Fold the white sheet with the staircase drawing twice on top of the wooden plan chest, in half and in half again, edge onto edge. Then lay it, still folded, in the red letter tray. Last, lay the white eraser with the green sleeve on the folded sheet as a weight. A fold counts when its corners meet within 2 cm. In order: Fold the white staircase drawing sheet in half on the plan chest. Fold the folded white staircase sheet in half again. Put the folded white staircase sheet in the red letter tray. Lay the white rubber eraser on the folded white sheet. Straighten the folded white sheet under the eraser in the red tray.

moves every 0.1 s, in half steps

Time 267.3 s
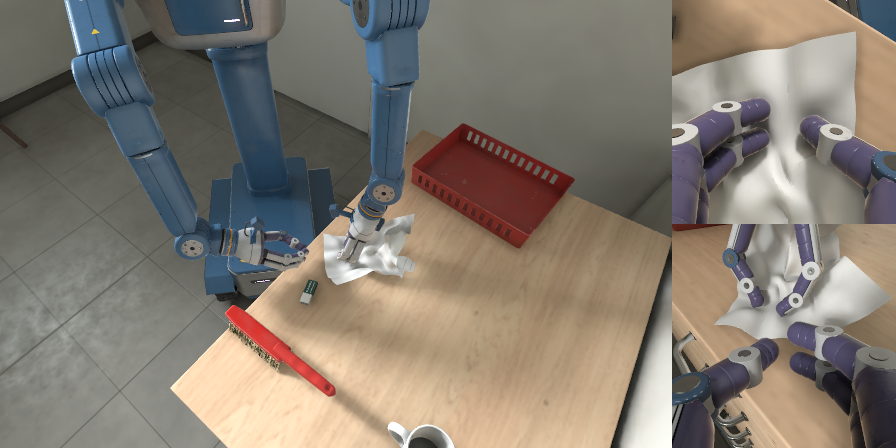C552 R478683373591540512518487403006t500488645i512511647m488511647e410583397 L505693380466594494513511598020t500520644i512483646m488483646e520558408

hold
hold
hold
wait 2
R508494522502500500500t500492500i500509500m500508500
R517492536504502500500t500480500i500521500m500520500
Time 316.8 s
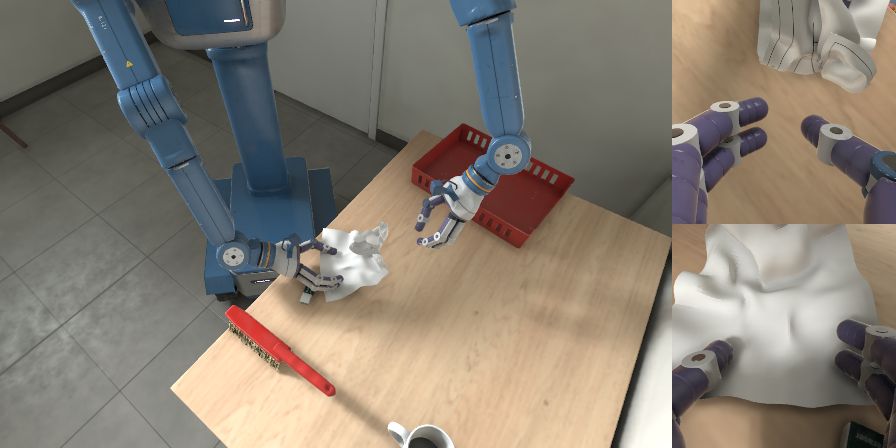C552 R496693369592540506511489401071t500455645i512544647m488544647e414604408 L546662370449585486483506598022t500520645i512481647m488481647e548551429

hold
Rt500499500
hold
L500498504
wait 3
L488514502t500496500i500505500m500505500
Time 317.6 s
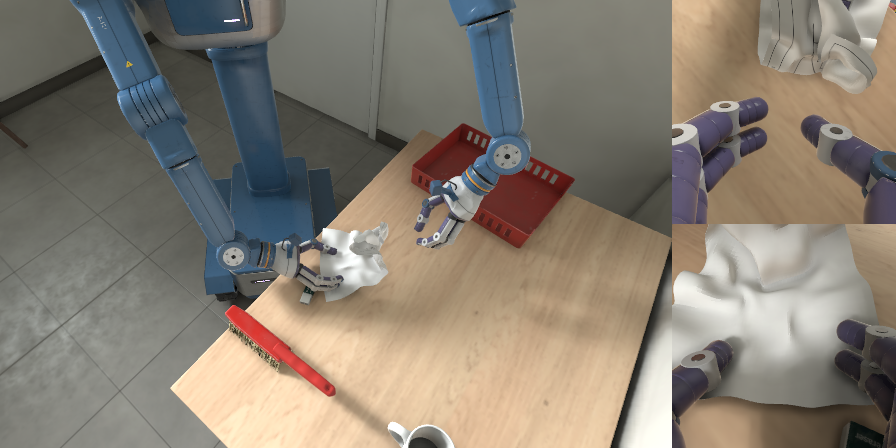C552 R497693369592540506511489401071t500455645i512544647m488544647e414604408 L545662370449585486483506598022t500520645i512481647m488481647e548550428

L476530500
L468536501t500496500i500505500m500505500
L468532501t500496500i500505500m500505500
L464528501500500502500t500496500
L460524499t500497499i500503499m500503499
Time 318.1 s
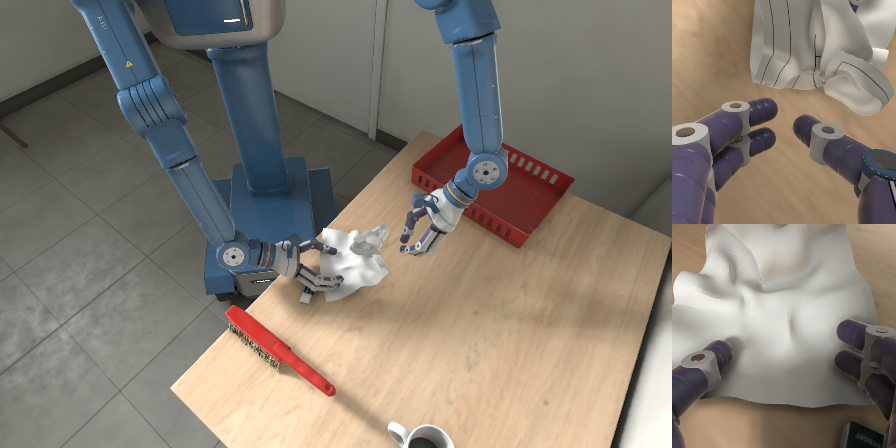C552 R497693369592540506511489401072t500455645i512544647m488544646e414604408 L537670369448584486483506598009t500514645i512488647m488488647e543555423

L458516499500500504500t500489496i500509497m500509497
L456512499500500504500t500497499i500503499m500503499
L458514497502500502500t500493498i500506498m500506498
L458518497502500502500t500504503i500496502m500496502
Rm500500501 L460522495502500500500
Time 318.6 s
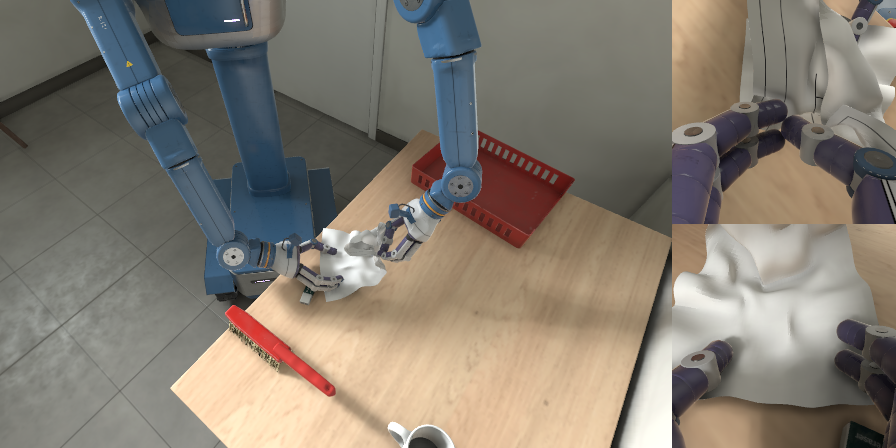C552 R497693369592540506511489401072t500455645i512544647m488544646e414604408 L525675367446583488484504599000t500507643i512494645m488493645e537557418

Rt500499501 L462524495502502498500t500505502
L464528495502502496500
L466530493504502496500i500499500
L472530492504502494500
L478528494504502494500
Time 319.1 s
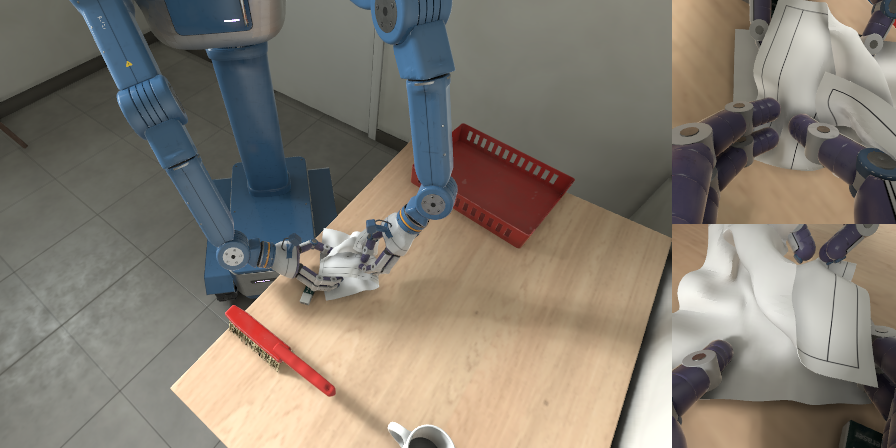C552 R496693369592540506511489401071t500455646i512544647m488544647e414604408 L516682365448585491486502599005t500512645i512489647m488489647e528563412

Rt500499500 L486518498
Rm500500499 L496506502502500498500
Rt500499499
hold
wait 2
Rm500500501
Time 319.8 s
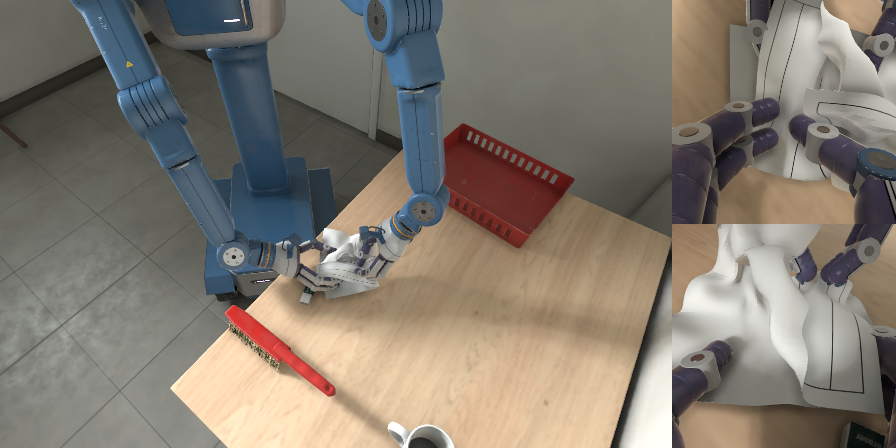C552 R497693369592540506511490401072t500455645i512544647m488544646e414604408 L514685364451587493487500599005t500512645i512489647m488489647e526564411

L500504502498498496500
L502512502498498490500
L504518502498498486500
L504520498498496480500
L502518496498492476500
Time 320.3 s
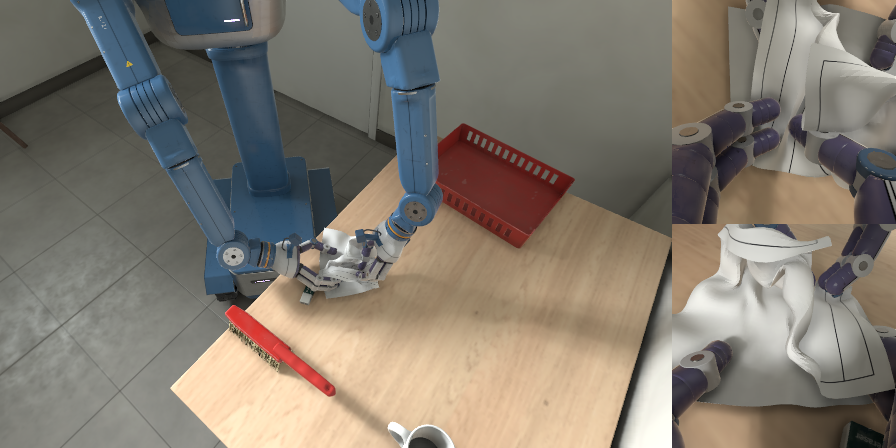C552 R497693369592540506511489401072t500455645i512544647m488544647e414604408 L515689364459591491485503599005t500512645i512489647m488490646e523564410

Rt500499500 L500518496500492476500
L502516494500492478500
L506516492498490478500m500497501
L508512492500488480500m500496502
Ri500499499 L508510492502488484500m500494502
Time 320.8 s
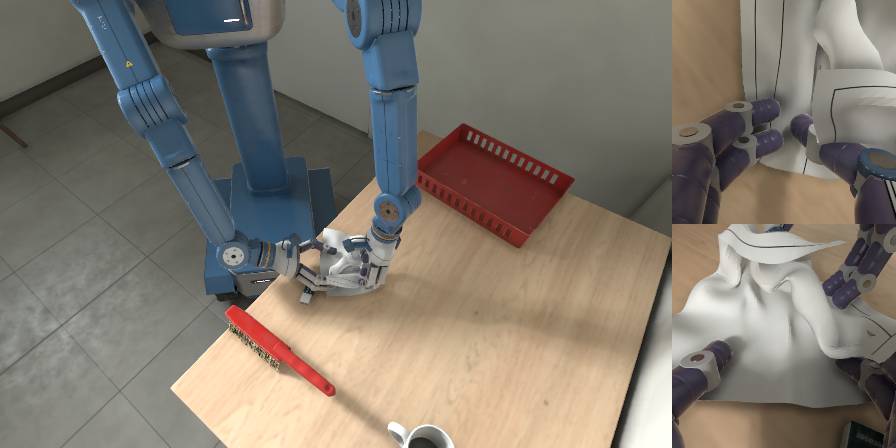C552 R496693369592540506511489401072t500455645i512545647m488544647e414604408 L516692361480597489478507597004t500513646i512489647m488493645e517562407

L508508490502486486500m500493503
L508506490502484488500t500499500m500492503
Rt500499501i500497500 L508506490502488492500t500498500
Ri500496500 L508506494i500499500m500491503
Ri500495500 Lm500492503
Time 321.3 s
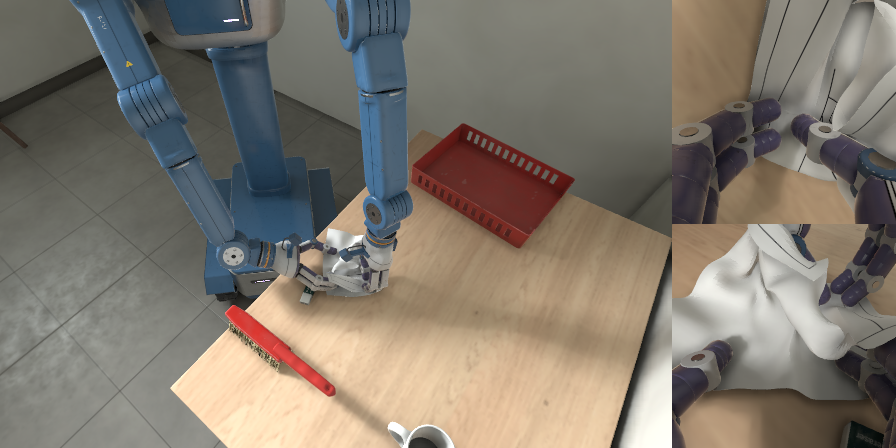C552 R496693369592540506511489401073t500455646i512546646m488544647e414604408 L517692359489599489469507595006t500513646i512490646m488490646e514562406

Ri500495500 Lt500498499i500499500m500492503
Rt500502500i500497500m500498500 Lt500498499m500493503
Rt500506499i500495500m500495500 Lm500493503
Rt500511499i500492500m500492500 Li500499501
Rt500509499
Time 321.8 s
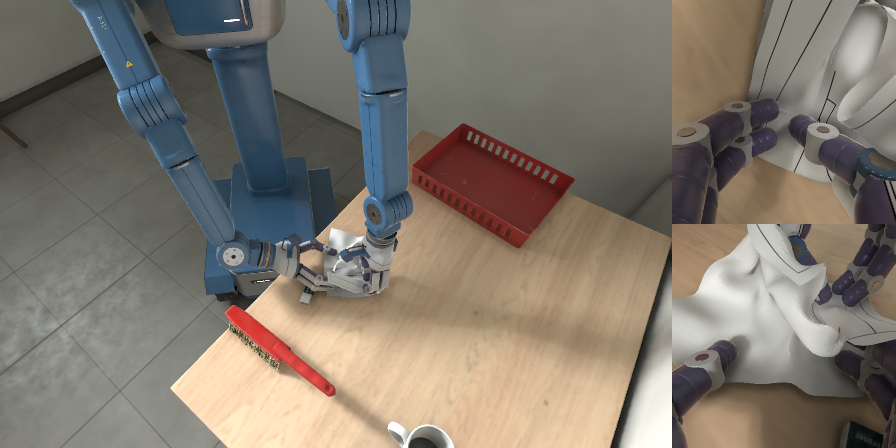C552 R497693369592540506511489401066t500460645i512544647m488543647e414604408 L517693359489599489469507595006t500512645i512489646m488488647e514562406

Ri500492500m500492500 Lt500499500
Rm500492500 L502502502
hold
Rt500499500 Lm500495502
Ri500496499
Rt500498500m500494499
R494490518i500497500m500494500 Lm500496501
R492486518m500495500 Li500500501
